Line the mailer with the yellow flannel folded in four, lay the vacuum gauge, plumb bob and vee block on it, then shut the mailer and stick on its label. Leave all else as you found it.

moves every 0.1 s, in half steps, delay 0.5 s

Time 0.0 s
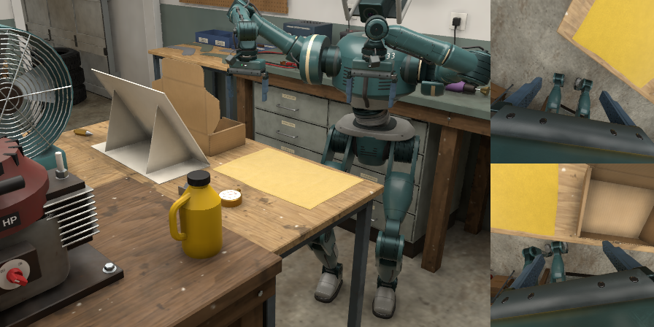C524 R502616655501600500410501543110e496556729 L591607606497600500409497541110e661579596

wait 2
R498500504500502500500
R495500510499504498500
R490502518498506497500
R489504524496508493500
R489506528496510493500e494528539
R492510533495512492500e496532543
R497514533495512489500e492542545
R500518531493510485500e489556542
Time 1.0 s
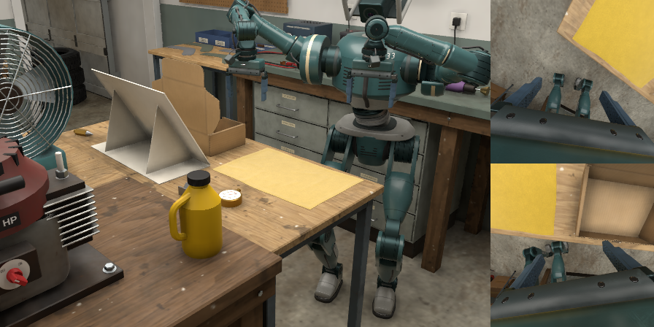C524 R502616656502600500410502544110e496557730 L591607606497600500409497541110e661579596

R507522526494508483500e488564541
R516526523494506483500e487574532
R527530514493502481500e486582523
R538530505492498479500e486588511
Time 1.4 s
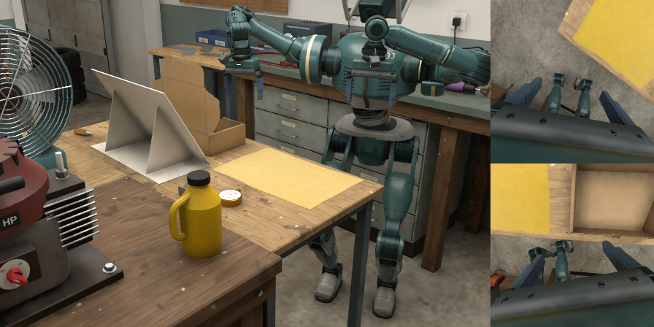C524 R500618662508600495414509551110e494563738 L591607606497600500409497541110e661579596

R548530494493492481500e485586498
R557526486493486481500e485586479
R564522479494482483500e482586464
R570516476493478485500e486578447
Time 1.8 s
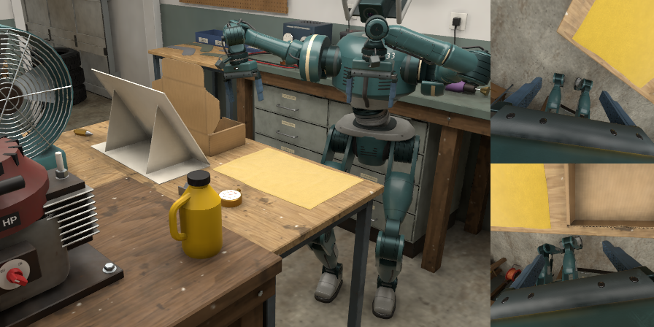C524 R502623667519598490419522554110e492577747 L591607606497600500409497541110e661579596

R575506470492474491500e487568437
R578502470494472494500e489556425
R578496470493470497500e491544418
R576494474494470501500e495530416
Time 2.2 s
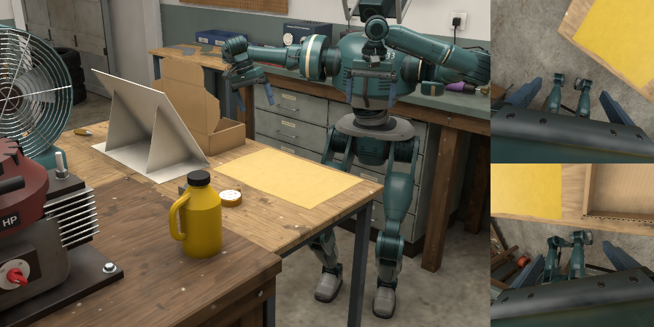C524 R513629666534593486420537547110e489595746 L591607606497600500409497541110e661579596

R570490480493470504500e499518416
R565490483493470507500e501508419
R557490486494472509500e503500425
R550490490495476510500e504492431
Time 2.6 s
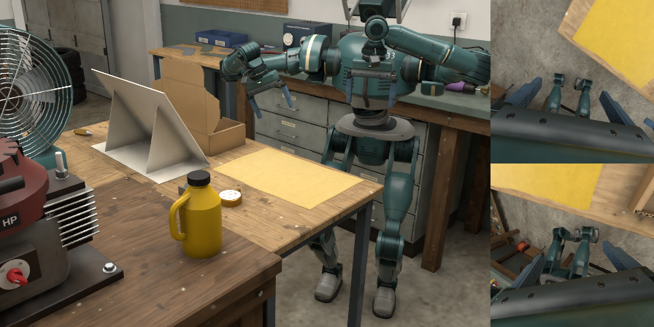C524 R528630660542590489415543530110e486609733 L591607606497600500409497541110e661579596

R542490495496478512500e504488441
R534492498497482511500e504488450
R527494498496486509500e505490462
R520496497497490507500e505492471
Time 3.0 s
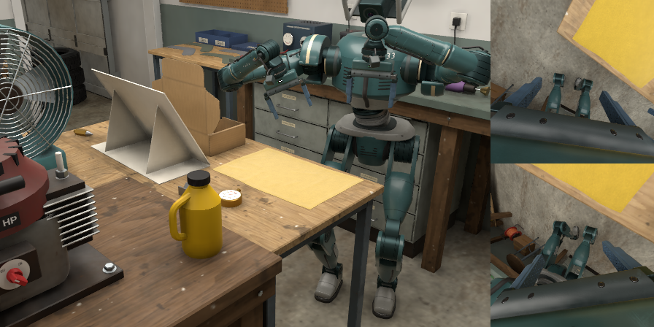C524 R543628656540591494409540508110e485614716 L591607606497600500409497541110e661579596

R512498500498494504500e504494483
R504498500
hold
hold
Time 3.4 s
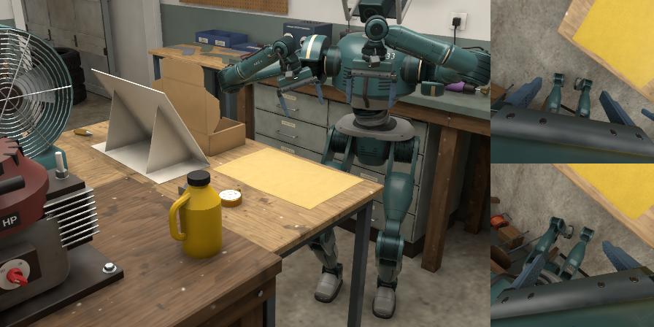C524 R551626655533594497406533493110e486612703 L591607606497600500409497541110e660579596

R519500486499490503460e506484472 L521506489500490500460e530488503
R541500472499480506460e512466443 L546512479500478500460e563474506
R561498458498470508460e527462415 L568516469500468500460e585470511
R568496451496468509460e538462406 L574518468500464500460e587478514
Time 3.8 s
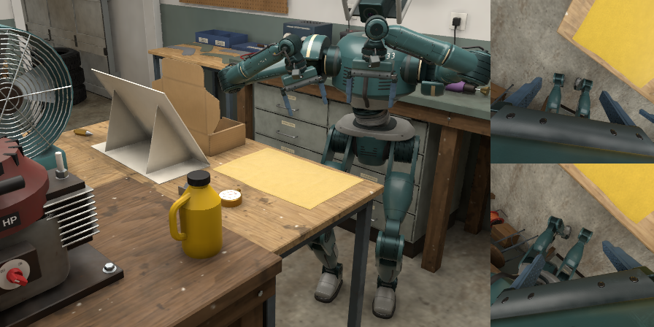C524 R553626654531595497405530489110e487611699 L591607606497600500409497541110e661579596

R572496448494466509460e548460402 L575518465500460500460e585490515
R574498449494466509460e558466407 L577518464500460500462
R574498449496464509500e563466412 L577518464500462500500
R573498447496466509500e566460421 L577520464500462500500
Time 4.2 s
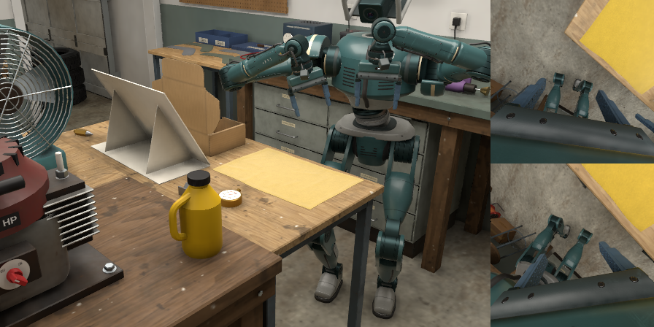C524 R559626651528596499406528480094e488607693 L597608603497600499405497532091e667576596

R572498446496466509500e569468429 L578522463500460500500
R572498446494466509500e575476435 L577518464500462500500
R572500448494464509500e582480439 L578520466502462499500
R572496448494464509500e580466450 L577518464500462500500
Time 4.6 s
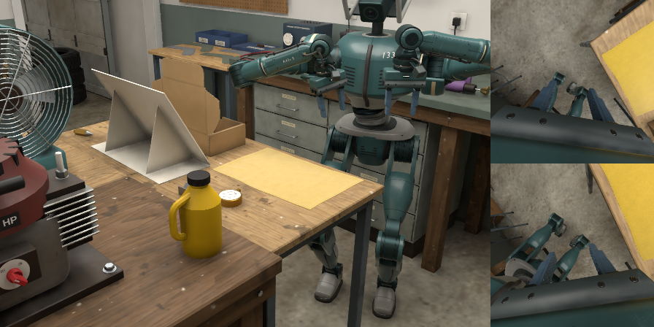C524 R574625640521598503412520456058e498600673 L613612596497600498400497504055e684574599

R572496448496466509500e582458458 L577520464500460500500
R572496448496466509500e587466462 L577518464499462498500
R572498448495466508500e592476466 L578518466499462498500
R570498449494466509500 L578520466500462500500
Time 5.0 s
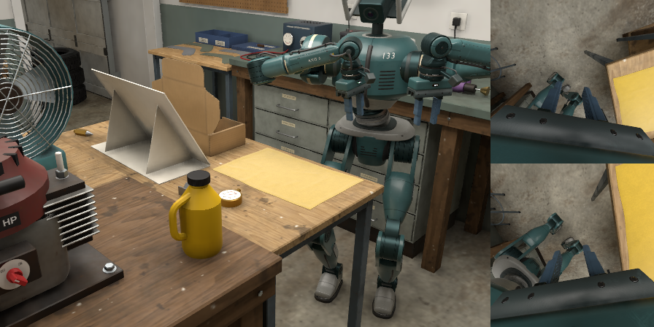C524 R589625629514599504425513435040e513593657 L629616588497600498403497476040e699579604

R558498457494472506500 L579520465500460500500
R544498468496480505500 L579520465500460500500
R522500482497490502500 L578518466499462498500
L577518464499462498500
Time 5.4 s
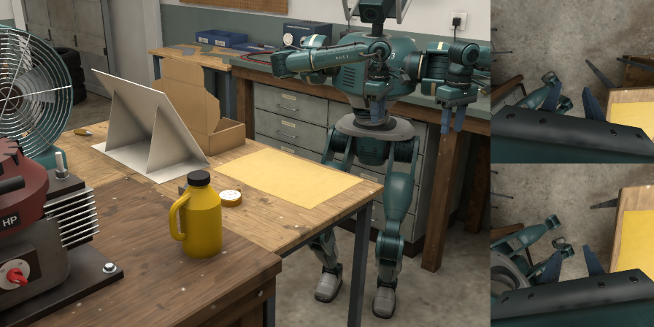C524 R604624618505600505443507418040e532586647 L645620581498600497413497450040e711583610

L577518464500462500500
L574518463500462500500
L562516471500468500500
L547512478499476498500
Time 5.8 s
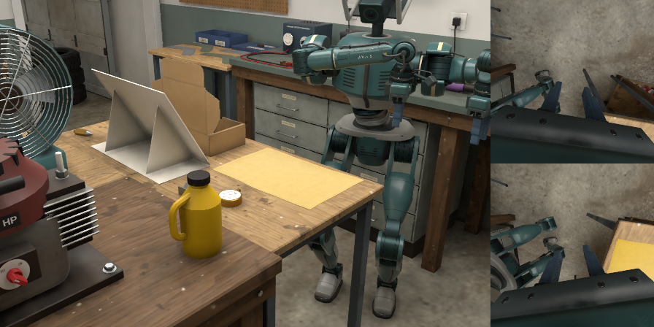C524 R614624610500600502459502409040e548583643 L661625573499600497431497427040e720588616

R500500500 L526506489499488498500
L510502496
L500500500500500500500
hold
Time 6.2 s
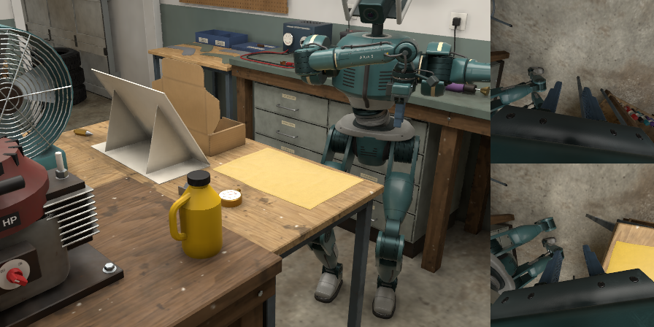C524 R615624610500600501459501409040e549583643 L677628566500600497454497411040e725591621

hold
B501498498
B503494495
B504488491
B506484488
B508480484
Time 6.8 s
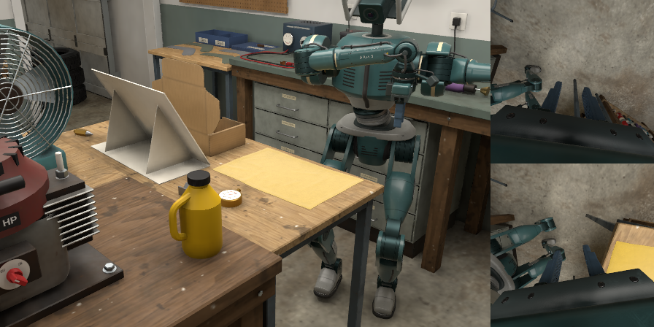C524 R615624610500600501459501409040e549583643 L682630564500600497461497408040e726592623

B510476481
B510472478
B511468476
B513465473
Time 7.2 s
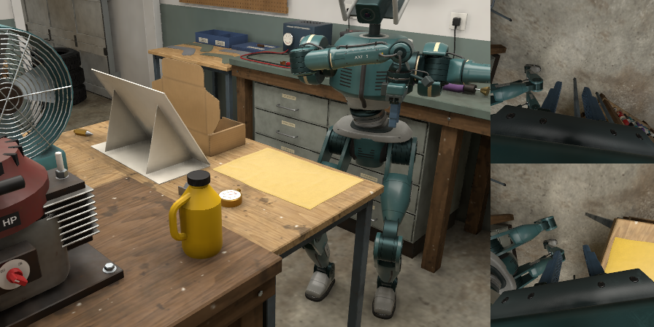C524 R608624610500600501457501410040e543583645 L674630563500600497459497409040e720592621

B514464472
B514463471
B514461470
B514460469
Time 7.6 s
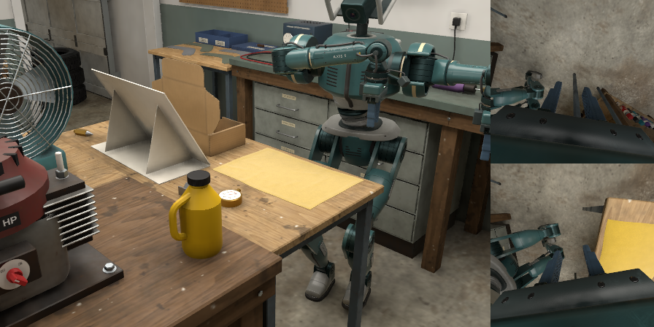C524 R593624611500600501452501412040e532583649 L656630560500600497454497411040e707592617

B514460469
B514461470
B514463471
B513465472
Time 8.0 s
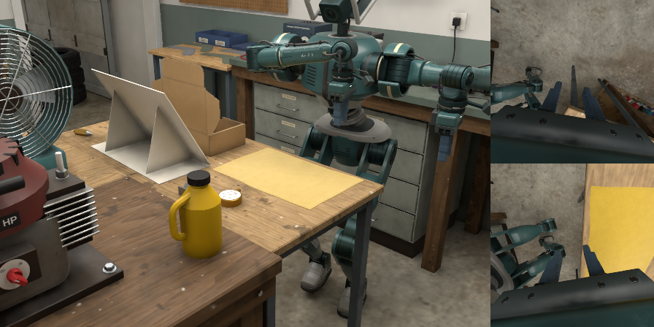C524 R569624615500600501445501416040e512583657 L628630559500600497447497415040e684592611

B513467474
B512470476
B510473479
B508477482
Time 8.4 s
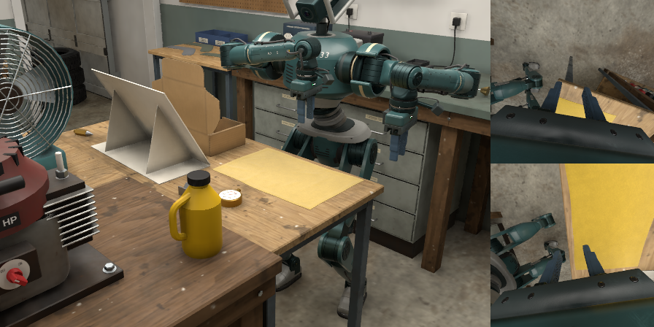C524 R540624623501600501437501422040e486583671 L594630561500600497439497421040e651592607

B507481485
B506486489
B504490492
hold
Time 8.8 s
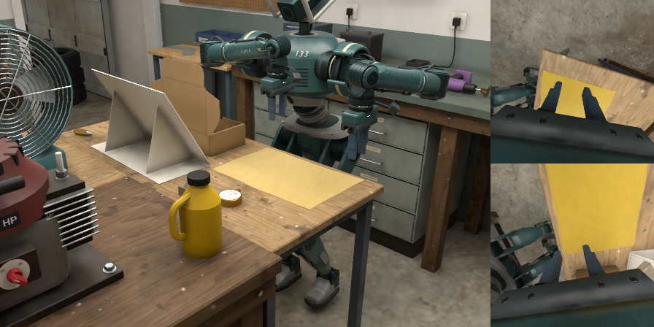C524 R523624629501600501432501426040e473583679 L572630564500600497434497425040e635592606

hold
hold
hold
hold
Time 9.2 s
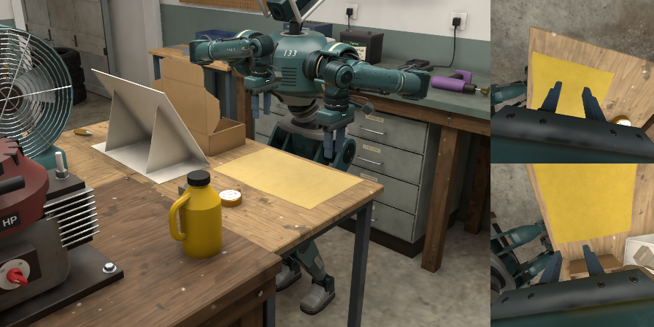C524 R512624633501600501430501429040e463583687 L558630566499600497431497428040e621592606

hold
hold
E503502
E520512
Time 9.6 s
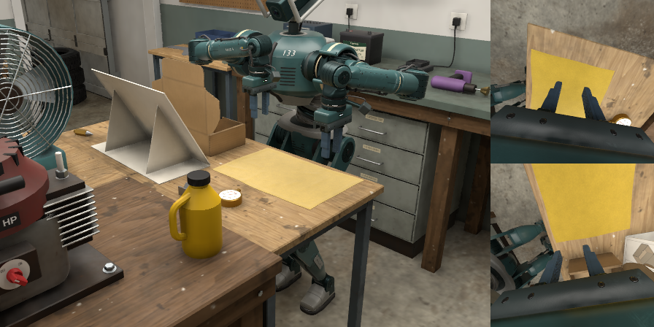C524 R511624633501600501429501429040e462583688 L557630566499600497430497428040e620592606

E545527
E564539
E563539
hold
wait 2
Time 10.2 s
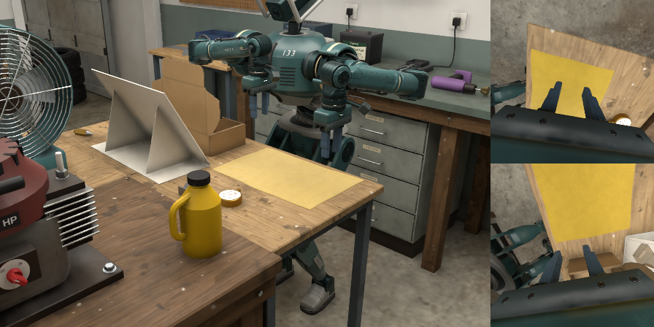C524 R511624634501600501429501429040e462583688 L557630566499600497430497428040e620592606

hold
hold
hold
hold
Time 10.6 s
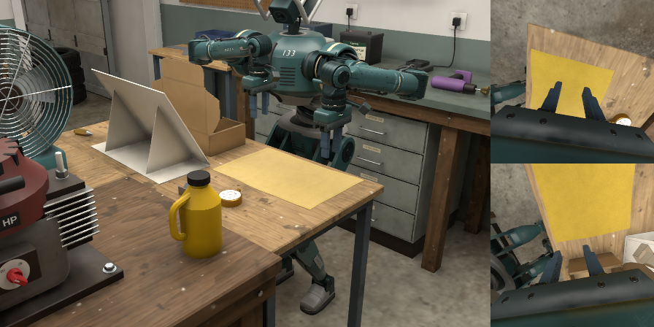C524 R511624634501600501429501429040e462583688 L557630566499600497430497428040e620592606

R486526485 L500524500
R471556471 L502550499
R461580461500502500500 L503574498500502500500
R461588457 L502582499
R467588462500502500500 L502578499500502500500
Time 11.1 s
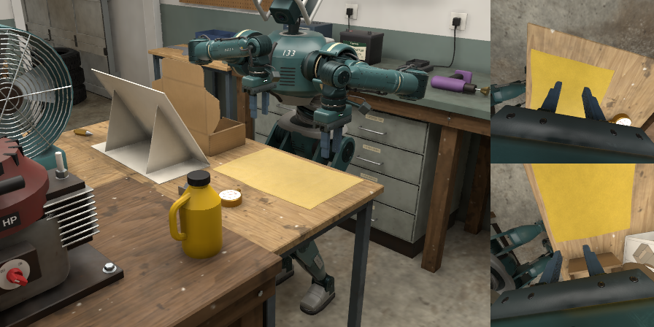C524 R511624634501600501429501429040e462583688 L557630566499600497430497428040e620592606

R474582472 L502566499
R485572484e500530497 L500552500
R495562494 L500540500
R500544500 L500528500
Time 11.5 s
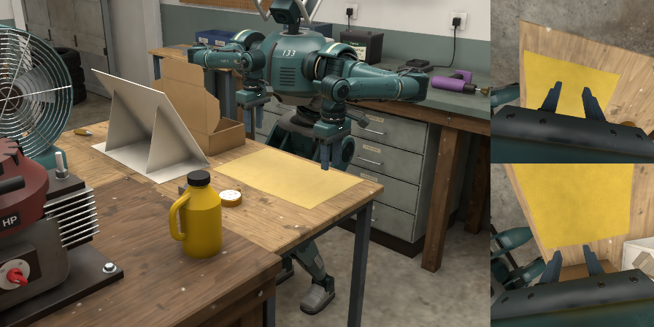C524 R505636627501600501429501430040e461589687 L558641566499600497430497429040e621594607

R500528500 L500520500
R500512500
R500506500500500500490 L500506500500500500490
R500506500500502500490 L500506500500500500490
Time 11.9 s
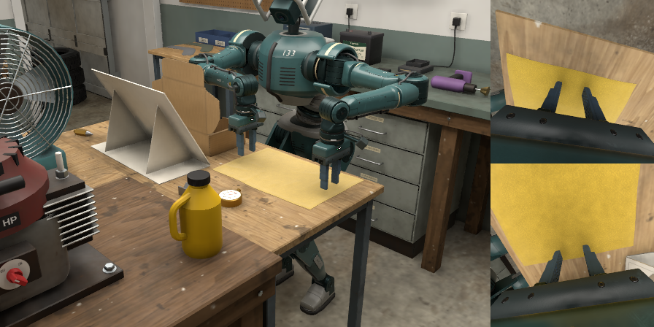C524 R501653622501600502428502430040e462597686 L558654566499600497429498429040e621596607

R500506500500502500490 L498506501500502500490
R499506498500500500490 L500508500500502500490
R499506498500500500490 L499508498502500499490
R499506498500500500490 L500506500502500499490
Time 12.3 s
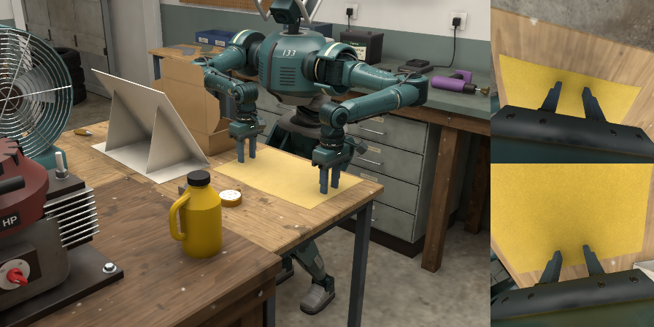C524 R501657622501600501428501430040e462600686 L558657566499600497429497429039e621597607

R500506500500500500490 L500506500500500500492
R499506498500500500494 L503508500500500500494
R499506498503502500494
L502508499
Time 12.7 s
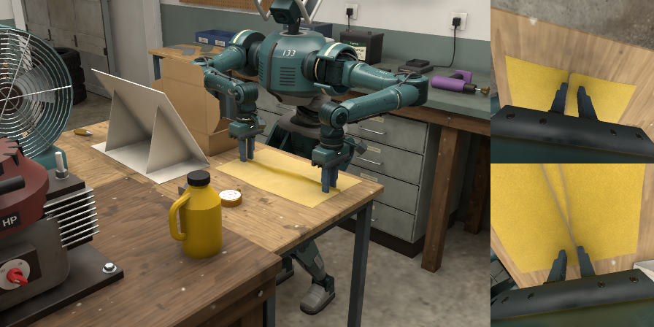C524 R501657622501600501428501430021e462600686 L558657566499600496429497430017e621597607

R500506500500500500500
hold
hold
hold
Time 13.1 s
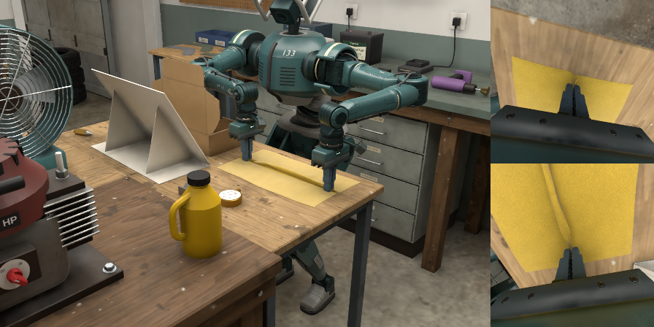C524 R501657622501600501428501430003e462601686 L557657566499600496429497430003e621597607

hold
hold
R500476500 L502476499
R500444500 L502446499
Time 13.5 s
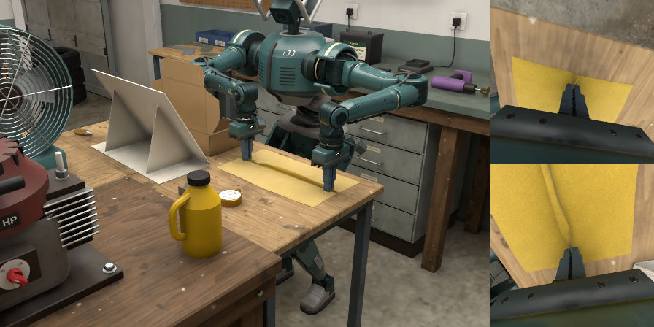C524 R501657622501600501428501431003e462601686 L557657566499600497429497430003e621597607

R498416501 L500418500
R497408500 L500408500500498500500
R492408493 L494408495
R488412487e518448497 L486412488e475474483
R474422472e527450493 L473422473e457468479
R461438461 L463436463
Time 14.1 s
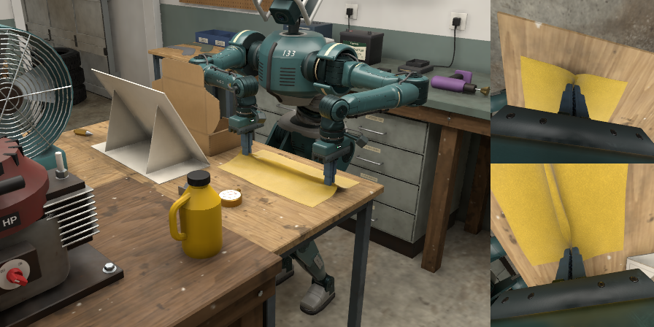C524 R501650622501600501428501431003e462598686 L557649566499600497429497430002e621596607

R468476467 L468476467
R483514483 L481514481
R505548504 L504548502
R520564520 L520564520
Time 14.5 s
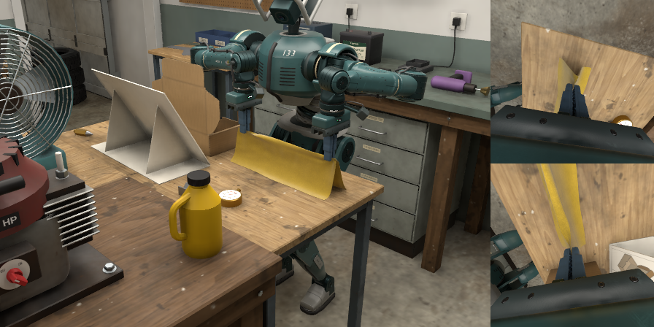C524 R499631620501600501428501431003e464588686 L556630564499600497429497429002e619593605

R532568533 L534568532
R540562540 L541564539
R541556542 L543556541
R540552540e485524506 L541552539
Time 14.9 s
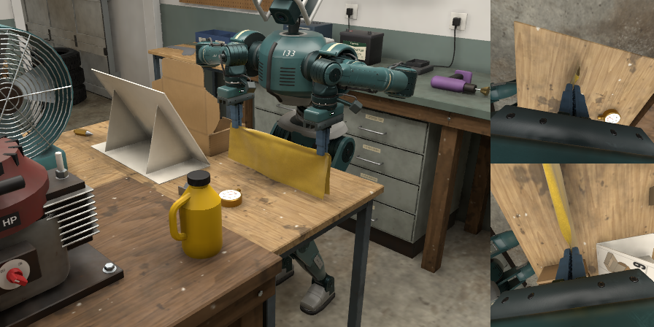C524 R493628615501600501428502431003e469584684 L550627559499600497429498429002e610589602

R539548539e488520507 L539548539
R537546537e492520503 L536546538
R533542535 L533542535
R530536530502498499514 L530536530500500500515
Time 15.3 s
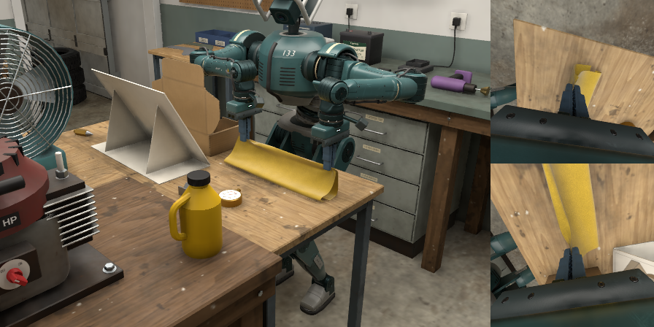C524 R500642622501600501428501431003e463592686 L557641566500600497429497429002e619594606

R521522522 L524522522
R514508515500500500500 L515508514
hold
R501500502
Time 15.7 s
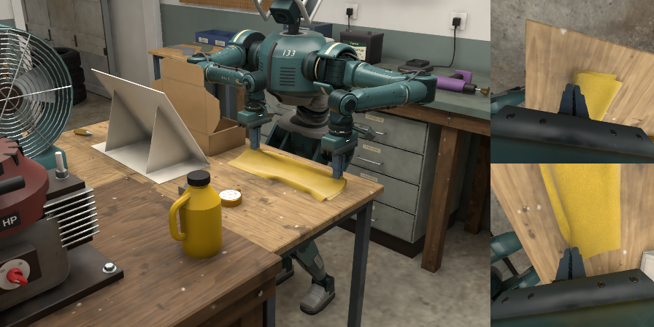C524 R508652630500600501428501431003e460597687 L565651574499600497429497429002e629597612

hold
hold
hold
hold
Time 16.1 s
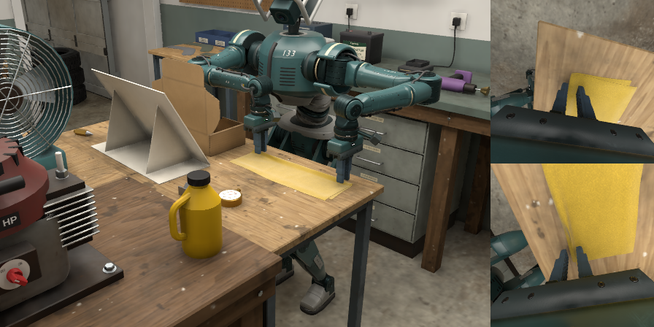C524 R512656634501600501428501430017e460600688 L569655578499600497429497429017e634598617

R503468500 L497468502500504500500
R504436502 L494442505500510500531
R504408505 L483448510500522500500
R497400510500500500513e500446503 L472476513500532500500
R476406525e479448518 L466492515500538500500
R453424544e453460537 L466496518500540500500
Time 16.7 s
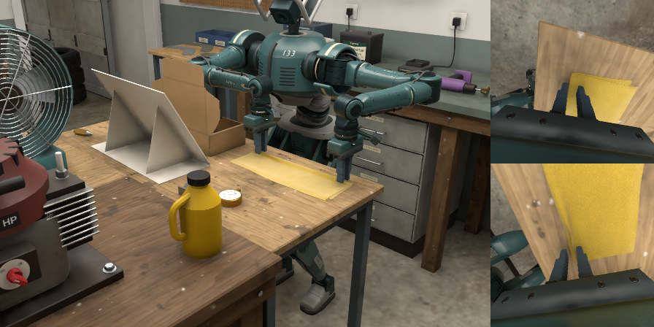C524 R512656634501600501428501430017e460600688 L569655578499600497429497429017e634598617

R432456560 L464498519500540500500
R423482567 L465498516500540500500
R418498573e421504575 L465500516502540499500
R414500576e427484586 L465500516503540500500
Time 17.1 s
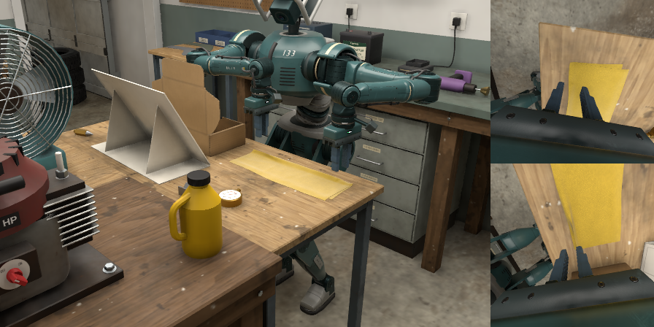C524 R513639635501600501428501430020e460591688 L566646580499600497420497440036e633597615

R414500576e435482590 L466500518501540502500
R418500573e442494593 L467500517498540501500
R418500573 L467500517500540500500
R416498575 L467498517500540500500
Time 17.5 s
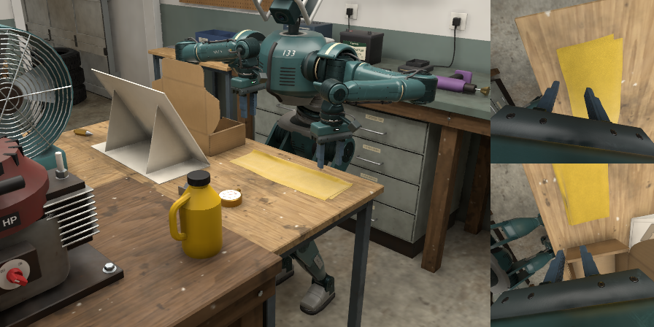C524 R500628646501600500428501430030e447587698 L559645584498600497406497465048e629597612

R418498573 L466498515500540500500
R418498573 L466498515500540500500
R416498575 L466498515500538500500e475492486
R415498577 L467498517500538500500e472490486
